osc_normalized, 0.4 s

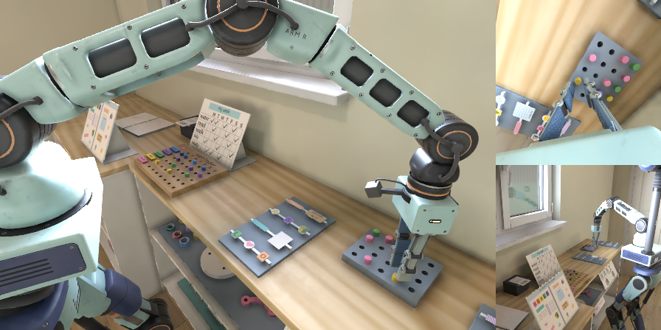R 636 -220 826, 1 0 -100, 46 89 0, 24. Base. Camera 204 -481 1281, 33 82 -48, 92 -38 -2

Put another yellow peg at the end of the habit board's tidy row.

[-0.001, 0.002, -0.116, 0.000, 0.000, 0.000, 0.66, 0.000, 0.000, 0.000]
